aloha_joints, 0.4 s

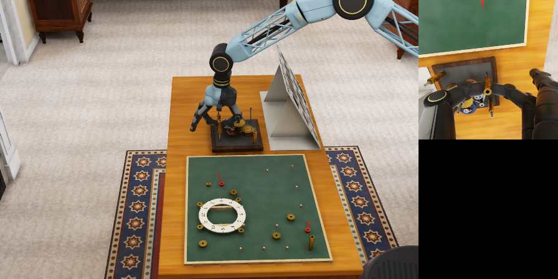R joints 16 60 16 69 -17 51 -2, 894 -113 102, 4 1 -100, 100 7 4, 10, tips 0 -19 157, 30 95 176, 0 14 159, -30 94 176. Torso joints 604. Camera 600 1388 1205, 17 -78 -61, -98 -21 -1
[0.286, 1.053, 0.276, 1.202, -0.292, 0.897, -0.041, 0.06, 0.000, -0.019, 0.157, 0.030, 0.095, 0.176, 0.000, 0.014, 0.159, -0.030, 0.094, 0.176, 0.604]

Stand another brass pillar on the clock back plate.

[0.291, 1.090, 0.285, 1.204, -0.319, 0.861, -0.026, 0.00, 0.000, -0.017, 0.156, 0.030, 0.094, 0.176, 0.000, 0.009, 0.157, -0.030, 0.094, 0.176, 0.605]
